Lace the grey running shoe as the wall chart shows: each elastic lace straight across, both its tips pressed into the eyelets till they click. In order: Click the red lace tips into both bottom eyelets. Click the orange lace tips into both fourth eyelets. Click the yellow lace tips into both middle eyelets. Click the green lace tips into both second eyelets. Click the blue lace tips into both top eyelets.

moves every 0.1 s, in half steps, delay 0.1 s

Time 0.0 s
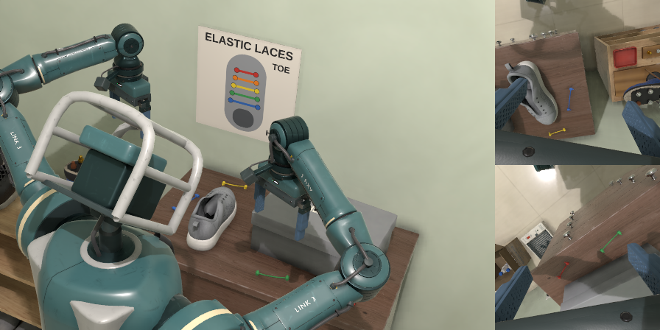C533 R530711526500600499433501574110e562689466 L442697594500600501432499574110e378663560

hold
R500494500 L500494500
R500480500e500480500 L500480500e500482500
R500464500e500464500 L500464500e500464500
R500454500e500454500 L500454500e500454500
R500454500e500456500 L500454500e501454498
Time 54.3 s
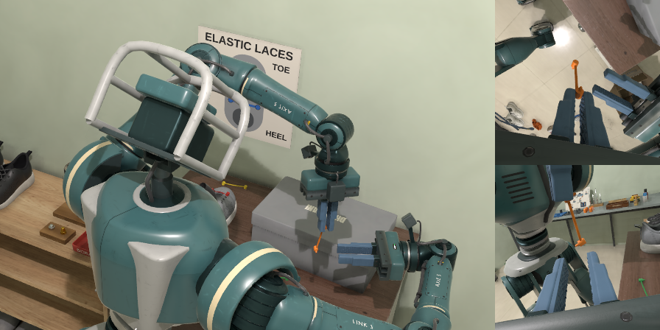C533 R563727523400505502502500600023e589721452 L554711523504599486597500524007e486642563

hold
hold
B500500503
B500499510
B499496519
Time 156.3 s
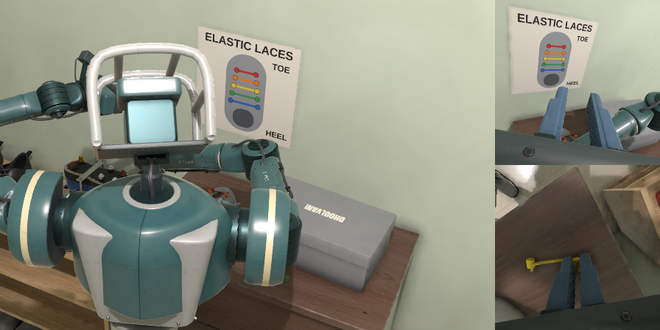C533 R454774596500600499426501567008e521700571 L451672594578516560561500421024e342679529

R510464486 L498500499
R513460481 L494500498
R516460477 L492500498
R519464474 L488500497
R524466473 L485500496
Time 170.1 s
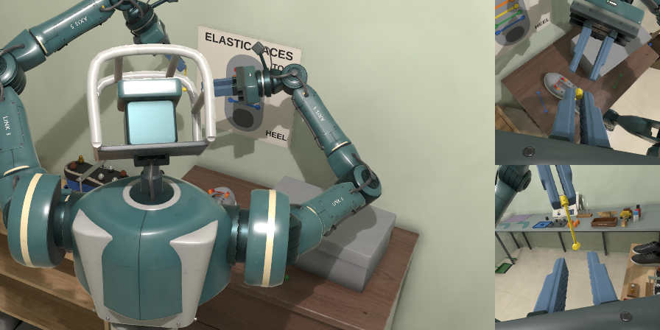C533 R484675603401516495495500600024e574705553 L472660603560579513522499402008e384650555

hold
hold
hold
R498500499500502500496
R494502498500506500500
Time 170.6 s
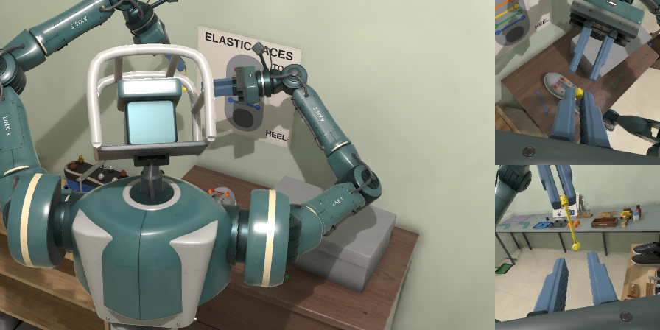C533 R483675603401515495495500600021e574705553 L472660603560579513522499402008e384650555

R488504499500516500500
R482502497500524500500
R476502496500530500500
R474504495498530499500
R476504498499524502500
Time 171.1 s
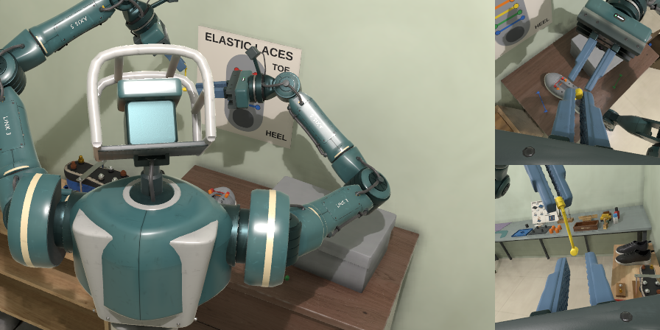C533 R478676602403516516516501599020e580703549 L472660603560579513522499402008e384650555

R480502499499516502503
R484504500500508500500
R489502501500502500497
R493500502500500500500
R497500503500500500497
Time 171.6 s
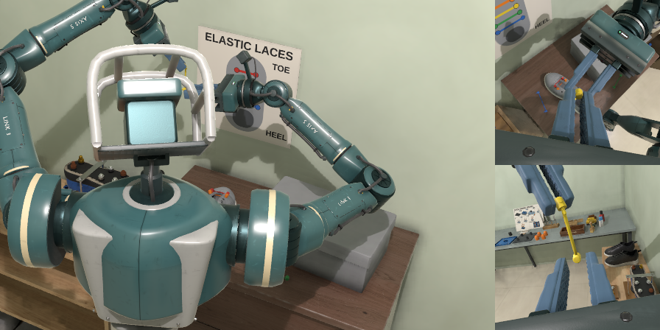C533 R474676602404515523523501597019e580701549 L472660603560579513522499402008e384650555

hold
hold
R500502500500500500497
hold
R500500500500500500497
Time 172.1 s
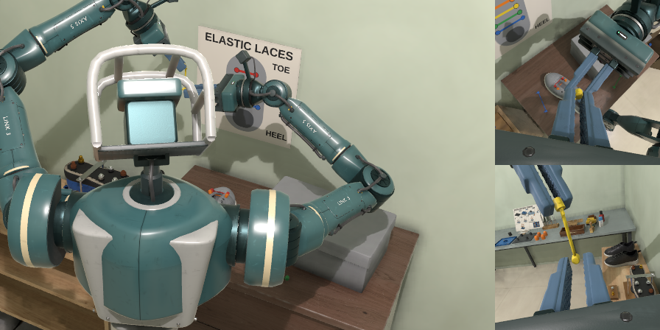C533 R474677602404515523523501597015e580701549 L472660603560579513522499402008e384650555

hold
R500500500500500500497
hold
R500500500500500500497
hold
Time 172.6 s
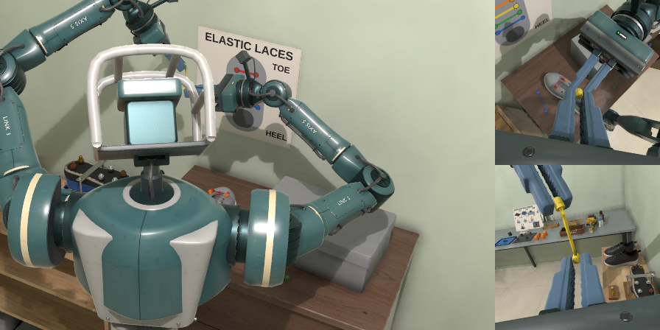C533 R474677602404515523523501597008e580701549 L472660603560579513522499402008e384650555

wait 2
R500504500499500498500 L500504500
R502510501497500497500 L501510502498502499500
R508522500493502494500 L503526503494502500500
R516536502489504489500 L507544506491502502500e499510510
R522552502482506483500 L511564507487502501500
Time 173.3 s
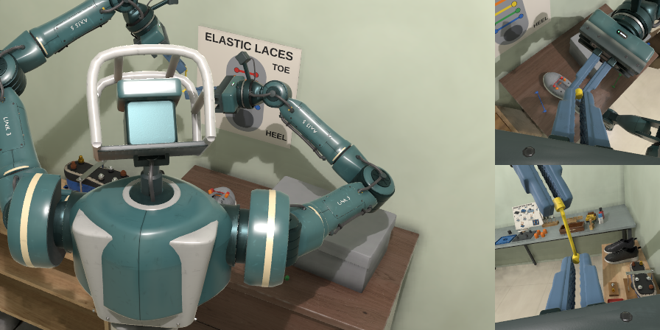C533 R475680602405519523524503597007e581701548 L472664603560579510521497402008e384651557

R526562503478508480500 L512578509485502500500
R528570505477508479500 L511588511484502500500
R530572506475508479500 L512590509484502500500
R531574506473508478500 L514588508483504502500
R532572504473508478500 L514588510483504502500
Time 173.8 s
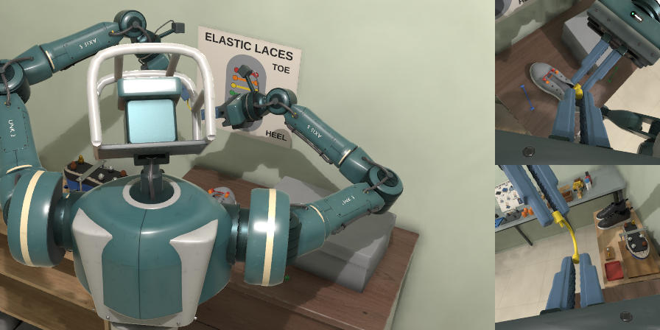C533 R482697604412541523533518593007e584699544 L476686606560580498519483403008e385661563

R531572506473508478500 L513588512483502502500
R530572506472508480500 L514590510483502502500e519540524
R528572503472506480500 L512590509483502502500e521540522
R530572504472506480500e497496503 L512588509483502502500e525544523
R530572504472508480500e495496505 L512590509483502502500e529550524
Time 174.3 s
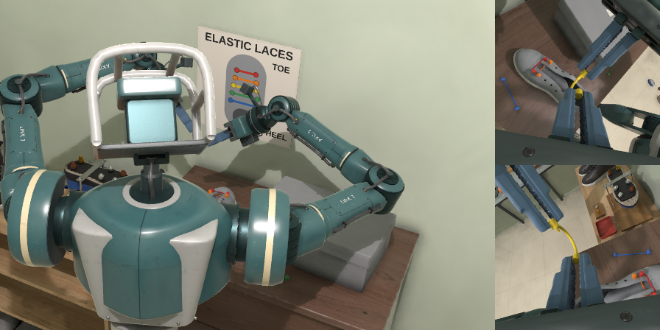C533 R490716605423561516544534584007e584699545 L479709608558580483517468407008e390673570

R530572504472508482500e494502509 L513590512483504502500e532552521
R530574506472508482500e489510511 L513590512483504502500
R530574506471508484500e486508515 L513588512482502504500
R528572505471508484500 L511586511484502504500
R528566505473508485500 L512582509485502502500
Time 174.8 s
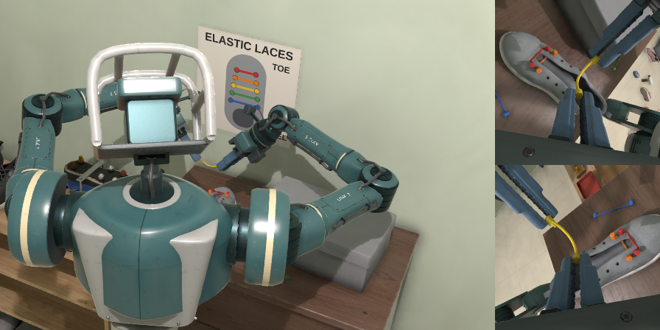C533 R498735606434575503556546569007e581700548 L483733612556577469515454413008e400687575

R524558504476506488500 L511570507487502503500
R518546503482504491500 L509556506491502502500
R512528501489502493500 L505534505496500501500
R506514500495502497500 L501518502498500501500
R502506499 L499506502
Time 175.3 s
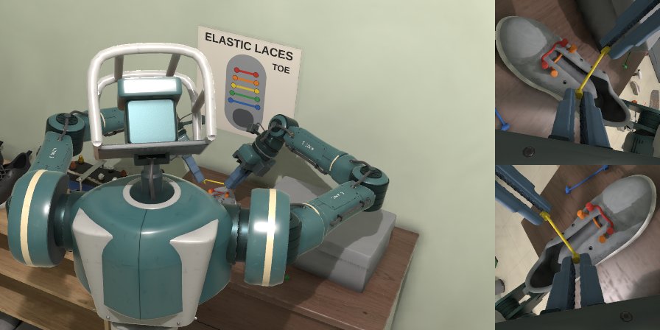C533 R503747607441580492563551559007e578702550 L485747613554574461514446417008e408696576

hold
hold
hold
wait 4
R502502501 L499502502
R502506501 L499504502
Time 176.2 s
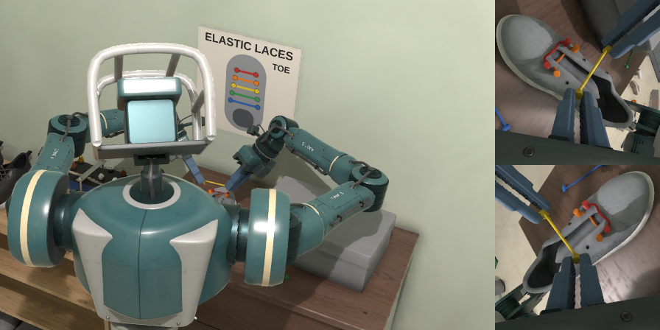C533 R503747607441580492563552558007e578703550 L485748613554575461515446417008e409696576

R502512501 L500514500
R502520501499500498500 L500522500
R499524502 L502526501
R498524501 L504526499500498500500
R498520499 L505522495
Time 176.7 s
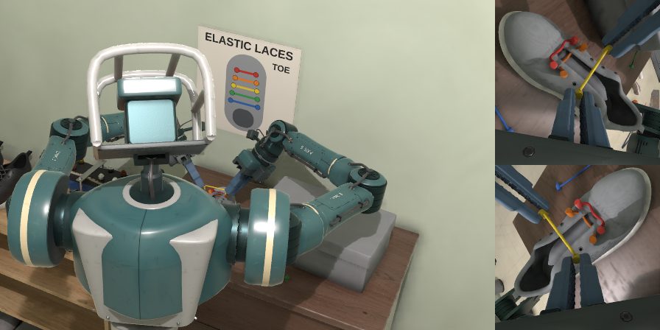C533 R503752607442581492563552558007e577704550 L485753614554575461515446417008e410699576

R496514499 L505514495
R496508499 L505508497
R498504499
R500502500
hold
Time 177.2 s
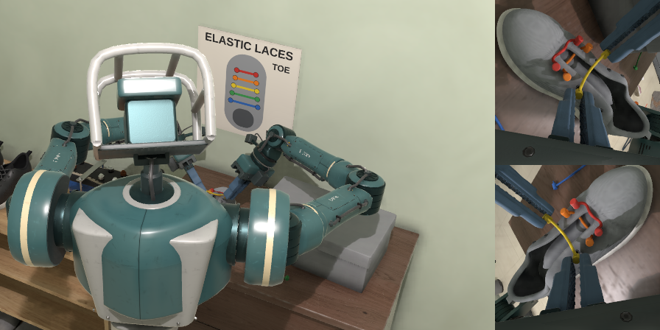C533 R503754607442581492563551558007e577705551 L486755613554575462515446417008e410700576

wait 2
R500502500 L502502499
R498504499 L502504499
R498506499 L505506497
R496506499 L505506497
R496508499 L505506495
R496506499 L505508495
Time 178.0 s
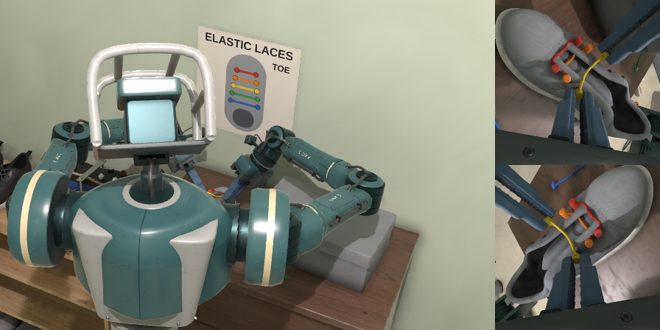C533 R502755607442581492563551558007e577706551 L487756612554575462515446417008e410701576

L507510496
L508510494
L508510494
R498504499 L505508495
L505508495
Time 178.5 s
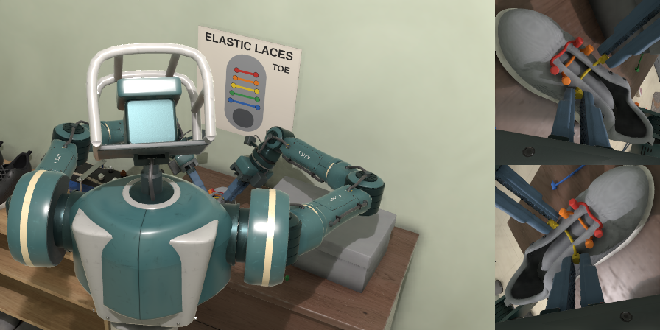C533 R502756607442581492563551558007e577706551 L488757612554575462515447417008e411701576

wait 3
R498506499
L503506497
R496508499 L503504497
R494510498
R494512498 L502504499
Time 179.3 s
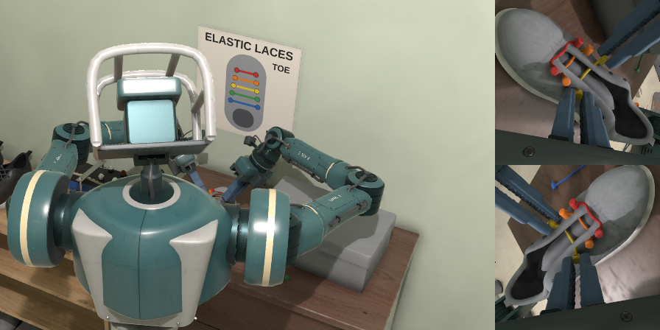C533 R502756607442581492563551558007e577706551 L488757612554575462515447417008e411701576

R494512498 L502502499
R494510498
R494510498
hold
hold
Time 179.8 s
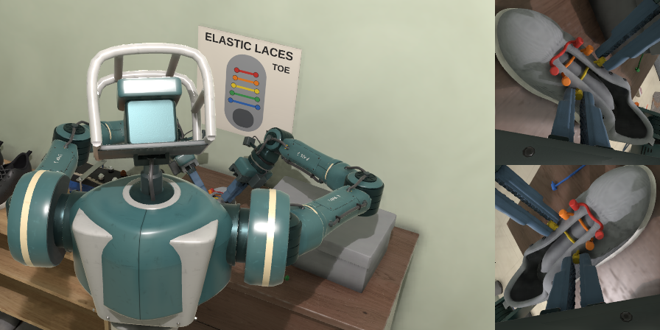C533 R501756607442581492563551558007e577706551 L488757612554575462515447417008e411701576

hold
L501502498
R499508498
R499506498 L500500500
R501504498 L498500499
R502502499 L498498499
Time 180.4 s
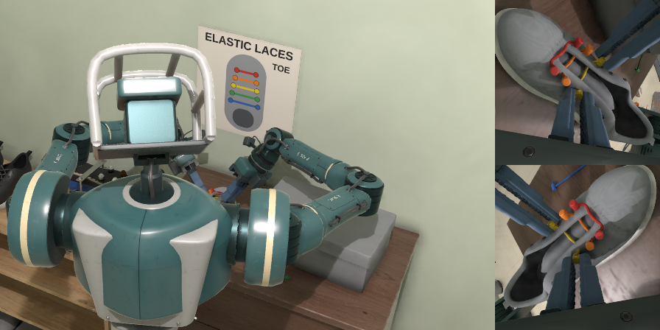C533 R501756607441581492563551558007e577706551 L488757612554575462515446417008e411701576

hold
L498498501
hold
hold
R502500499500500500505 L498498501500500500505
hold
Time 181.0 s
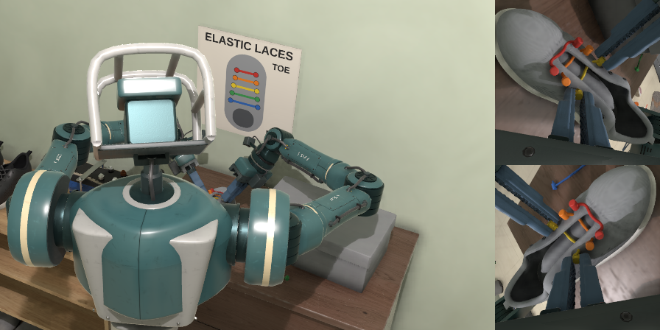C533 R501756607441581492563552558012e577707551 L488757612554575462515446417008e411701576

hold
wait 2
R502498501 L498498501
R506490502 L495492503
R510480503 L492482506
R512470503 L490472508
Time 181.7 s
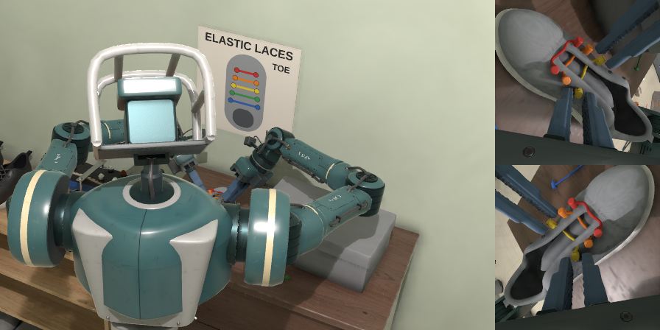C533 R502755607441581492563552558012e577706550 L487756612554575462515446417013e410700576

R510466503 L490468508
R508470502 L492472506
R506480502 L495480503
R504488501 L498490501
R500496500 L498496499
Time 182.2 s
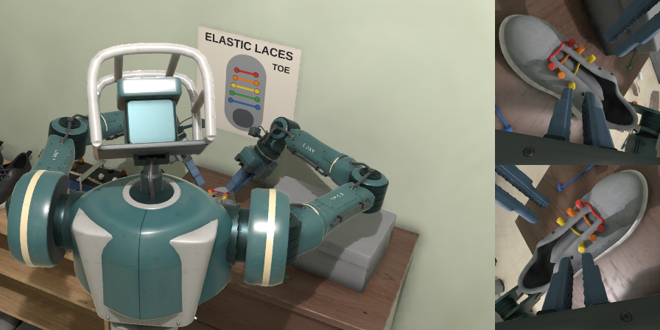C533 R505748608441581492563552558012e578703550 L485749614554575462515446417013e409697576

hold
hold
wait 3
L502502501
hold
L500502500
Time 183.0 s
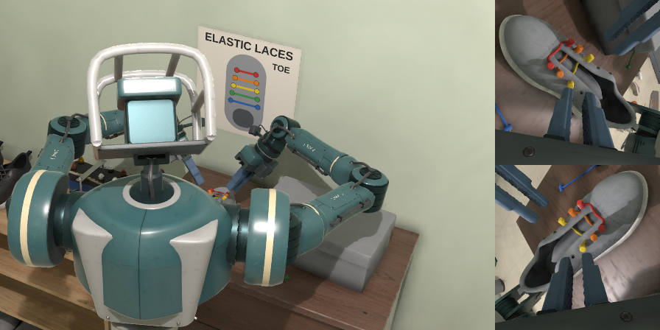C533 R504748608441581492563552558012e578703550 L485749614554575462515446417013e409697576

hold
hold
R501498498501498498512 L495498497502500499511
R500492494503494497500 L487492493504500499500
R500480485509490496500 L469480485510500501500
R500468475516484494500 L451466475518500503500e414450488
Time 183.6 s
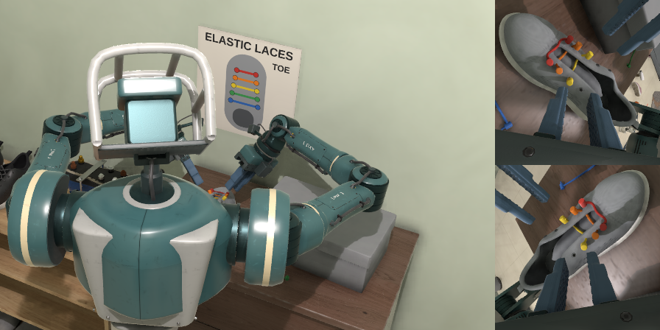C533 R504746606443582492561549562024e579702550 L482747612554576464515449415024e402695575

R501456465525476492500 L430452461526502505500
R499446458530470489500 L413444452530502504500
R502440455532468490500 L404440450532502504500
R502438453534468490500 L402436449534500505500
R500440452533468492500 L402436449533500507500
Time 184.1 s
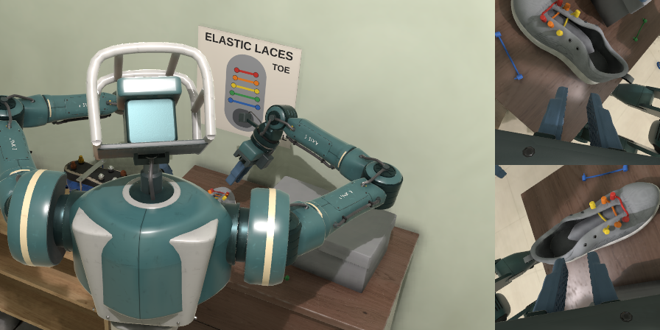C533 R505732595451587501545524586024e585695543 L459733600551585487516475404024e371679563

R500444454531468494500 L406438450533502509500
R500454463526472495500e516476477 L420448458527502507500e425474422
R501464473520480495500 L438460467521502506500e447484436
R500476484513488497500 L460476479511502505500
R500488492506492500500 L480488490505500503500
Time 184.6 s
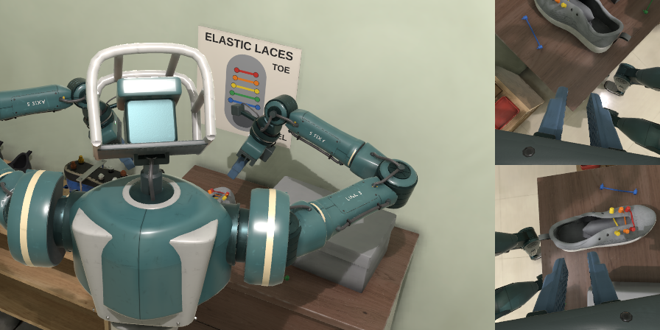C533 R505721586454588511527502596024e589690538 L441721590547588506516498401024e353673544

L492496498
R500500500 L498498499
hold
hold
hold
B500501495
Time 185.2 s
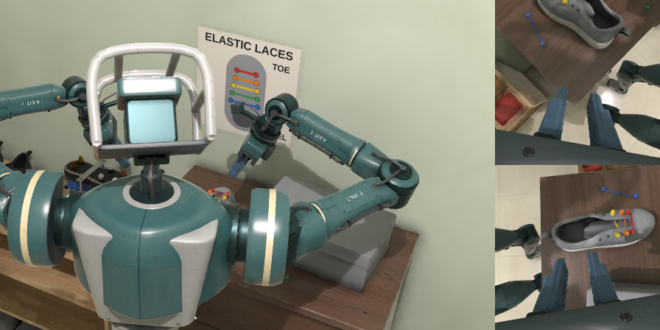C533 R505721586454588511525501597024e589690538 L440720590546588507516499401024e352673544

B499503487
B498505477
B498506467
B498507458
B497509450
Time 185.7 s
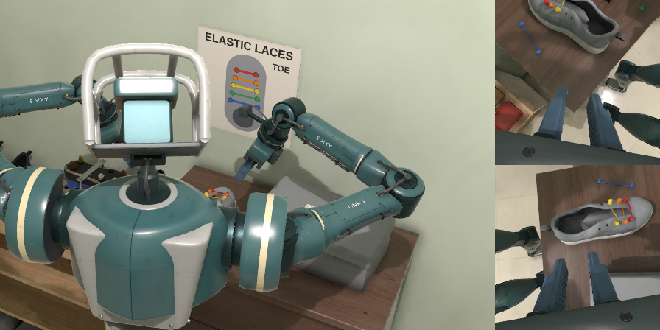C533 R512721581455588515534501594024e591690526 L448720591547588503507499400024e356673554

B496511443
B496512436
B496513429
B496514425
B495515421
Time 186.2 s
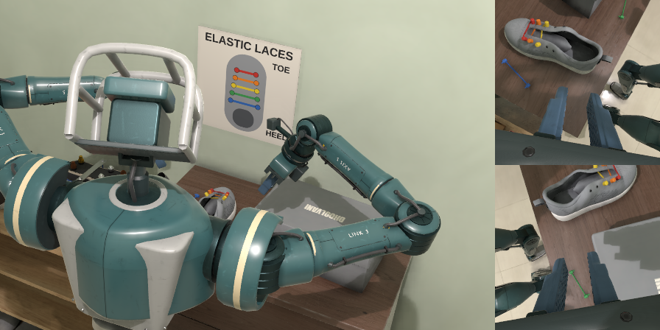C533 R528721567460588525555501583024e591690494 L467720592546589491483499401024e369673577

B495516419
B495516417
B496516416
B496515416
B496515419
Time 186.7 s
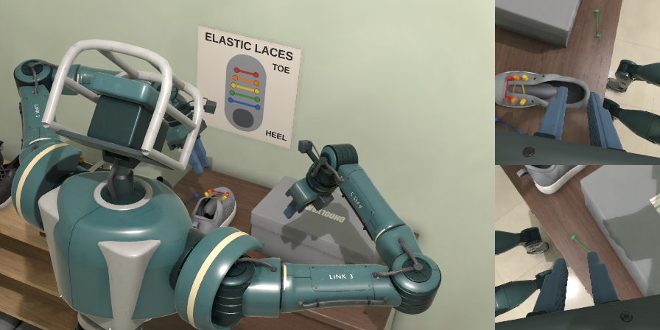C533 R541721544470588536578501563024e580690455 L491720585541589478454499411024e394673601

B495515423
B495514427
B496513432
B497511437
B497510444
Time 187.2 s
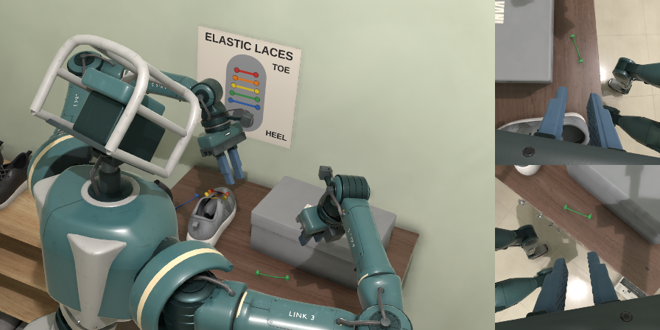C533 R547721521480588543592501540024e561690425 L510720574534589468432499426024e419673615

B497509453
B497507462
B498505471
B499504480
B499502489
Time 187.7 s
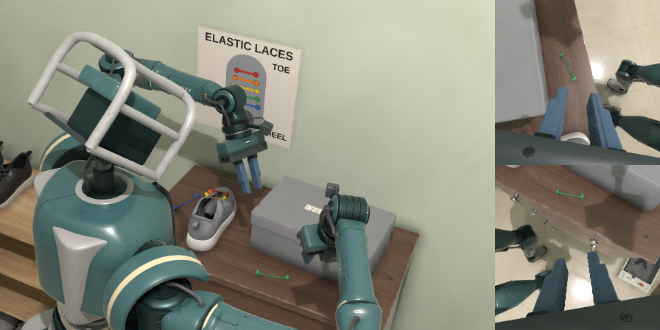C533 R548721509486588545596501528024e549690412 L518720567529589464423499436024e434673619

hold
hold
hold
hold
hold
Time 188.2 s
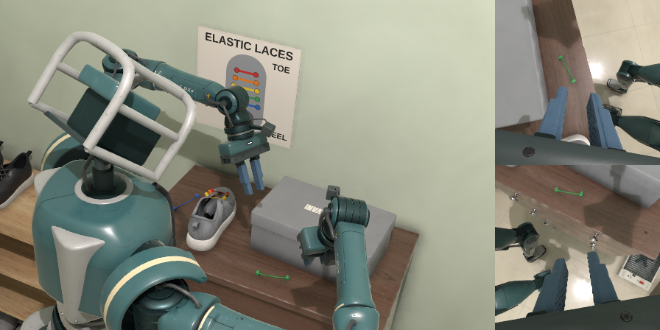C533 R548721509486588545596501527024e549690412 L518720567529588464423499436024e434673619

hold
R499494502502502501500 L501504498502502501500
R498486508508504502500 L501512498503508503500
R495466517517508505500 L502530494507518506500
R493446527530514506500 L505548489513526507500
R492424539542520507500 L508568486520538510500
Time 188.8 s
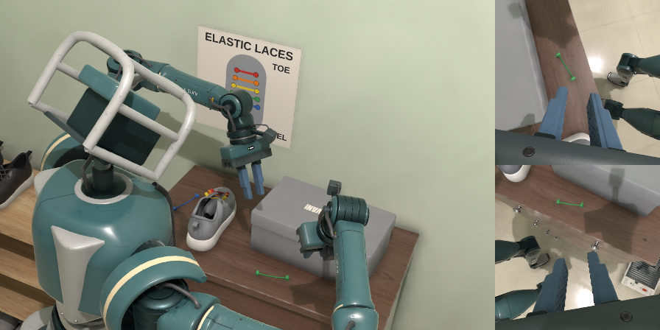C533 R547714512487582556598501522024e548690410 L519726565522591466416500446024e439674619

R490406547552524508500 L511582482526548511500
R489396551556526507500 L511592480528552512500e586506473
R488394553559528503500 L510594480528554510500e585506467
R486392554560528499500 L509592482530554506500
R486396552556526498500 L508588484529550501500
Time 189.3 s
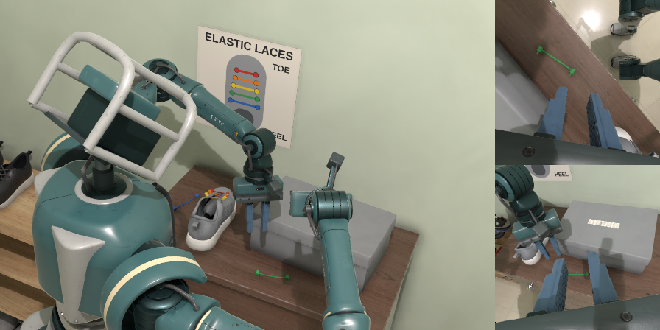C533 R544688526503544590600500497024e546689406 L521749560501599484401499490024e461676611

R487412542548520498500e507488514 L508574486525542500500
R487432532538516498500 L507558487519534499500
R493458519525510498500 L505536491513522497500
R497478512515506500500 L503518497507512498500
R499492504
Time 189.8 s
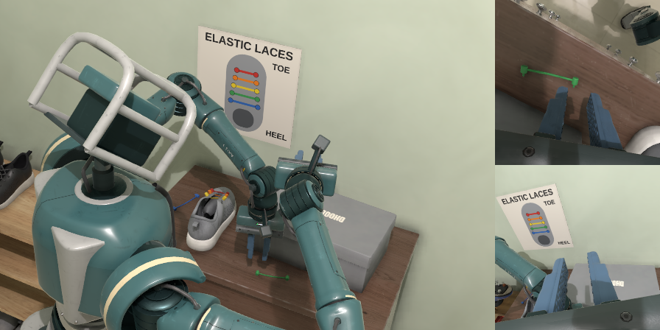C533 R541672533515516598599501485024e548688411 L523763557500600500401500517024e472680605

L500502500
hold
R502500501
L500500500500500500497
L500502500
L500506500
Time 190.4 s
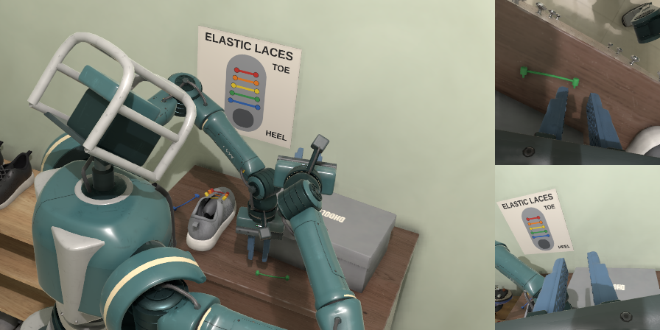C533 R541672533515515598599501485024e548688411 L523763557500600500401500517021e472680605

L501518502
L503530503
L503538503
L503538503500498500503
L501534502
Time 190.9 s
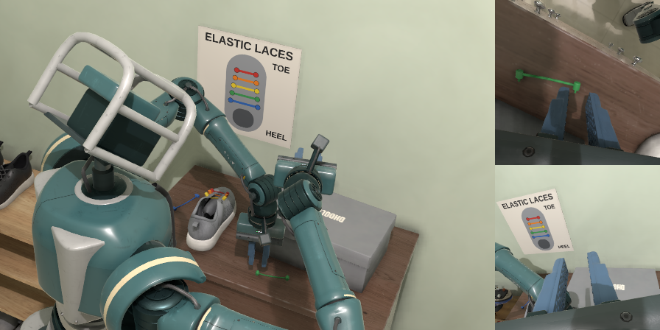C533 R541672533515515598599501484024e548688411 L523770558500600500401500517021e474684605

L501528502
L500520500500502500497
L500512500
L500506500500500500500
hold
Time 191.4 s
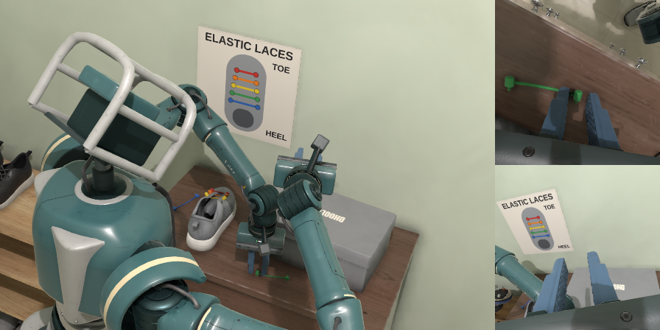C533 R541672533515515598599501485024e548688411 L524775558499600500401499517021e475687605

hold
L500500500500500500497
hold
L500500500500500500497
hold
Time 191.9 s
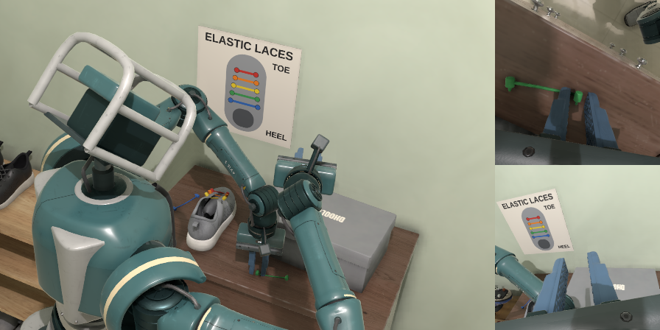C533 R541672533515515598599501485024e548688411 L524776558499600500401499517015e475687604

L500500500500500500497
hold
L500500500500500500497
hold
L500500500500500500497
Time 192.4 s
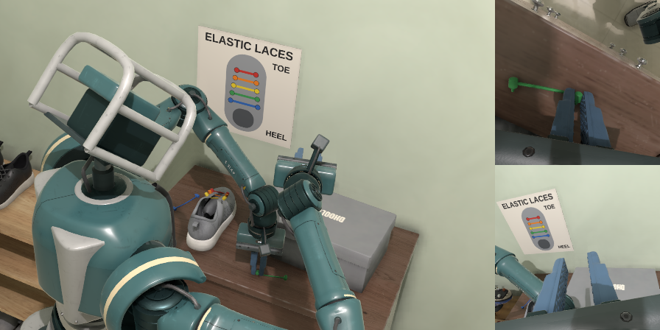C533 R541672533515515598599501485024e548688411 L524775558499600500401499517009e475687605

hold
hold
hold
hold
L502496499
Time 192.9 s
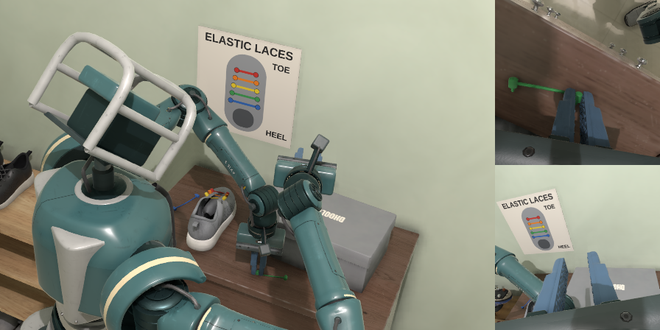C533 R541672533515515598599501485024e548688411 L524775558499600500401499517007e475687605

L504490499
L509484498
L513476499e503482495
R501502498 L517468498
R501502496 L523462498
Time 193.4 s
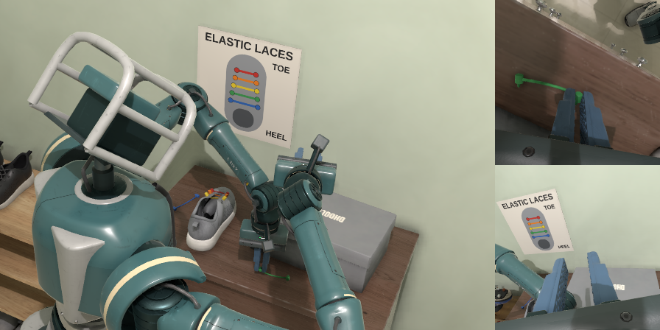C533 R541672533515515598599501485024e548688411 L526770558500600500401500516008e475684603

R502502494 L528460495
R502500492 L535460495
R501500488 L535466493
R502500486 L537468493
R502500484 L537470493
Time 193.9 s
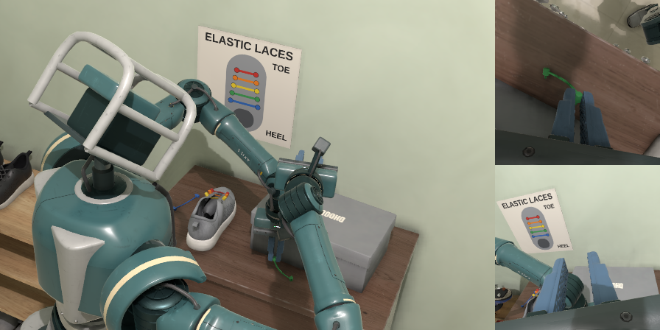C533 R542672531515515598599501485024e547689408 L535761557499600500401499517008e479681600

R503502482 L535468495500498500500
R503502482 L528466495500496500500
R503500480 L519456497500492500500
R503500480 L513444497500486500500
R503502480 L506430500498478499500
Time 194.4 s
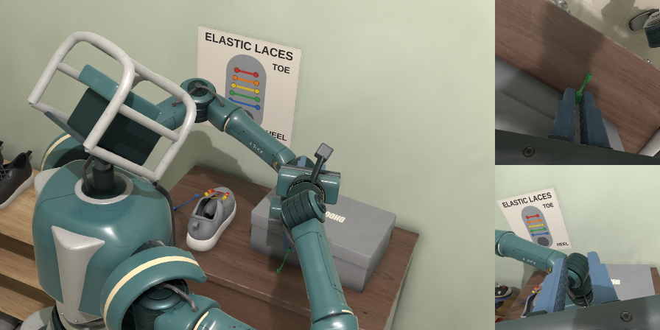C533 R543672526515515598599501484024e544689402 L541750555499600500401499510008e481677596

R503502480 L504420501496472499500e488458497
R503502482 L499412502496468499500
R503502482 L498408501496464501500
R502504486 L497406503496460501500
R501504490 L497406505496460499500
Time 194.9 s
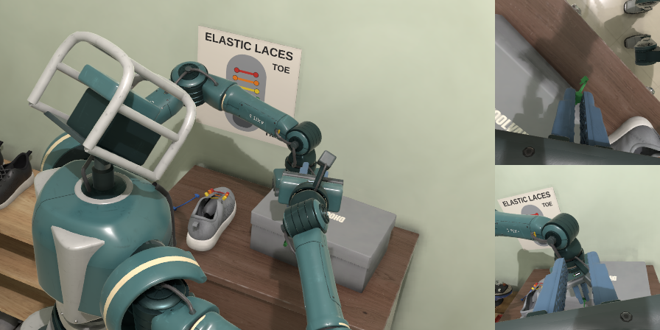C533 R543673521515515598599501485024e540690397 L542727556500600496402499480008e476666596

R501504496 L497404503496460499500
R499504502 L498402501496460499500e481452487
R497506510 L498402501496460499500e482452483
R496506515 L497404503497460497500e484456483
R494504523 L497404505497460497500e484460483
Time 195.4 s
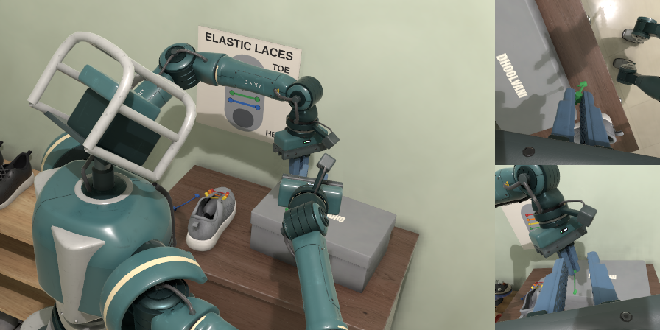C533 R543674522515515598599501485024e541690398 L541701557504600493416500446008e471654593

R494504530 L497404503497460497500e485460479
R492504539 L498404501499460498500e489460472
R492504545 L498404501499462498500e490462468
R489504555 L498408501497462497500e492464467
R487504563 L498414501497464497500e495468465
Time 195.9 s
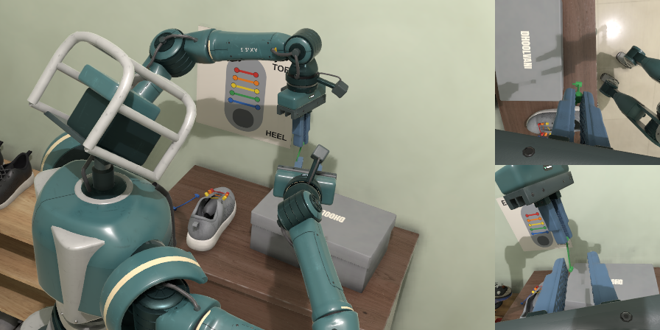C533 R541675533515515598599501485024e548690410 L540675557509599493440500420008e468644586

R487504563 L499424502499468498500e499472465
R487504558 L499434502499472498500e500476467
R490502547 L499450502499480498500
R493502535 L498464499501486498500
R496502522e505498526 L498480499500492500500
